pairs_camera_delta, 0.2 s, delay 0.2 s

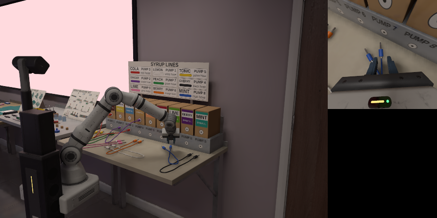R 49 218 1831, 4 67 74, 100 0 -6, 27. Base. Camera 639, 0 -98 -20

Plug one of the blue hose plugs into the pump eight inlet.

position x=-3 y=+25 z=+25 rotation rx=+0.0 ry=+1.0 rz=+0.1 | base forward=+0 left=+0 turn_left=+0.0
